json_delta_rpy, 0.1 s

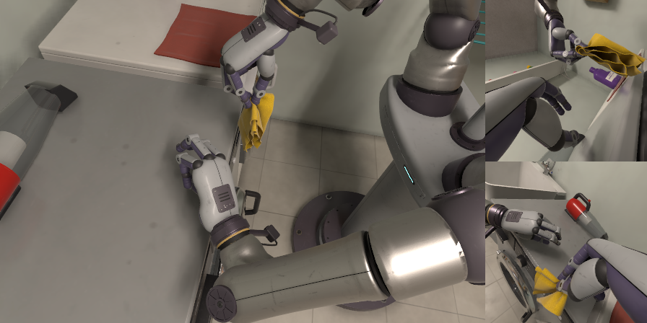R 535 20 136, -10 4 -99, 99 14 -9, 0, tips 19 42 137, 23 57 139, 5 52 136, -11 28 70. L 654 111 66, 57 -70 -44, 4 56 -83, 40, tips 17 -23 137, 25 -80 138, 6 -80 138, -11 -31 88. Camera 607 453 574, -9 -55 -83, -100 8 5

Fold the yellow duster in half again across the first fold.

{}
